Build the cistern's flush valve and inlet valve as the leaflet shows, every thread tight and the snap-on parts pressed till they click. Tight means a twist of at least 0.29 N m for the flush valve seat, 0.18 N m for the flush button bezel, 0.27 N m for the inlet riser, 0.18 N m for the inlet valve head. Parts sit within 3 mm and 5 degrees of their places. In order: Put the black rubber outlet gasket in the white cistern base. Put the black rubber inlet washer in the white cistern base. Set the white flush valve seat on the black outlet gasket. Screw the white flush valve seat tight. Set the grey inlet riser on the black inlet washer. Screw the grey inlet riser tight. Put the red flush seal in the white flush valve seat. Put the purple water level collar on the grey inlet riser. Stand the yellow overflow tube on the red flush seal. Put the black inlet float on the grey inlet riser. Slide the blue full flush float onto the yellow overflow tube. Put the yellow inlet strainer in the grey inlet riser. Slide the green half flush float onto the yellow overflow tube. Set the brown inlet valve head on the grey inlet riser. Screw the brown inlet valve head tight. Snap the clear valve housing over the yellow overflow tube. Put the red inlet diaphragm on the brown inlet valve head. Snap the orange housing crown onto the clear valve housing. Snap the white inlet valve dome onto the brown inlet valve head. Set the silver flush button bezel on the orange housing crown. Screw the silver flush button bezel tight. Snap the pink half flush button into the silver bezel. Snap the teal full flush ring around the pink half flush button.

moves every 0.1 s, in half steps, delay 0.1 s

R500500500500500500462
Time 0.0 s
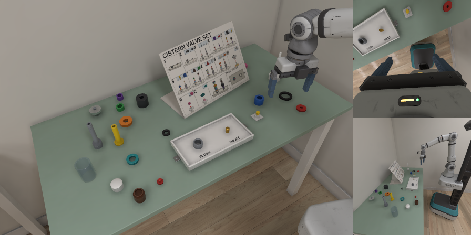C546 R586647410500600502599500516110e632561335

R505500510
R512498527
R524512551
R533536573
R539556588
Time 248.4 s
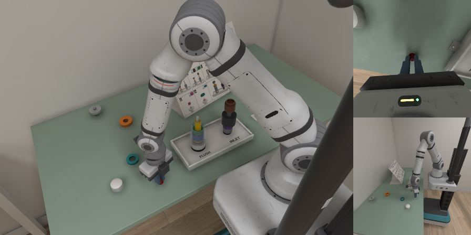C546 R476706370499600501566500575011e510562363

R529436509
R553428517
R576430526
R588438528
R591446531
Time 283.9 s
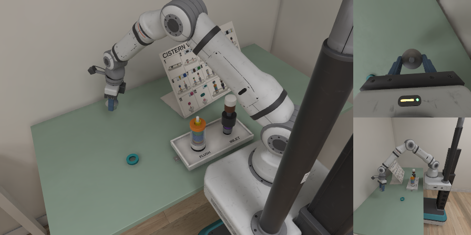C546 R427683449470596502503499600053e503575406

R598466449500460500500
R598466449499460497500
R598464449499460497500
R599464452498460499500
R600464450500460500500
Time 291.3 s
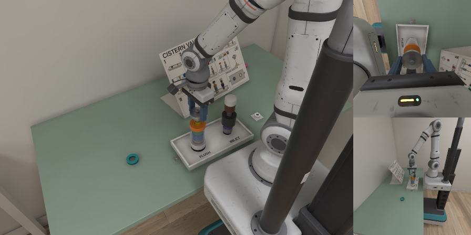C546 R511663408499600500451500587053e561537367

R500500500500612500500
R500500500499612502500
R500500500499612502500
R499500502500612500500
R499500502500612500500
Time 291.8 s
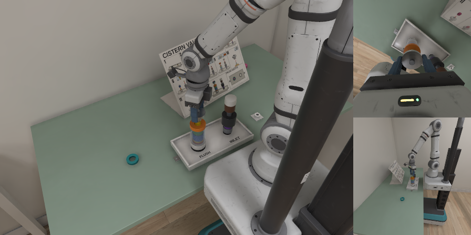C546 R512663407499600501545500589053e561537367

R499500502500612500500
R499500502500614500500
R500500500500614500500
R499500502500612500500
R501500503500612500500
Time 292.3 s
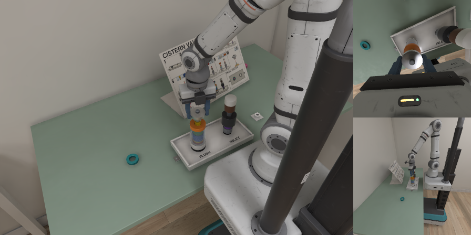C546 R512663406500600501599500510053e561537367

R501500503500612500500
R501500503500612500500
R501500503500612500500
R501500503500612500500
R499498502500612500500
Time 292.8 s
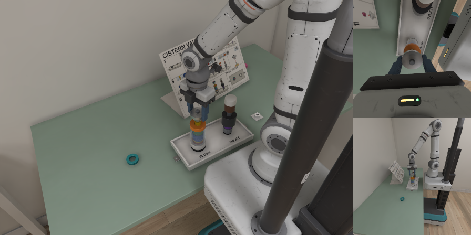C546 R511663405501600501564500423053e561537367

R499498502500612500500
R500500500500612500500
R500500500500606500500
R500500500500568500500
R500498500500528500500
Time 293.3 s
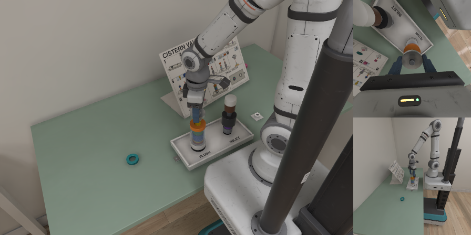C546 R510663406501600499472500404053e561537367

hold
hold
R500498500500500500514
R500498500500500500509
hold
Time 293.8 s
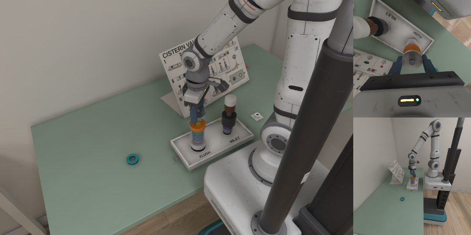C546 R510663406501600499460500408055e561537367

R502500501
R502500501500492500500
R500500500500454500500
R500500500500414500500
R500500500500390500500
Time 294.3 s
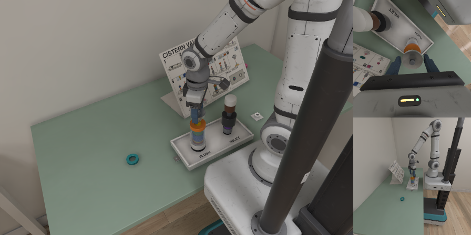C546 R510663406501600499480500402062e561537367

R500500500500386500500
R500500500500384500500
R500500500500384500500
R500500500500386500500
R500500500500386500500
